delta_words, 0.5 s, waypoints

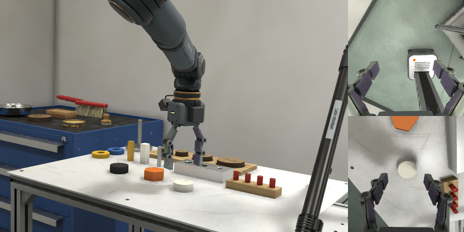R 35 256 1099, 0 100 0, 81 0 59, 76. L -806 162 1122, 0 100 0, 98 0 19, 106. Camera 326, 1 13 99, 100 -5 0

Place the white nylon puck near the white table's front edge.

R right 3 down 48 away 5 L right 0 tipaway 0
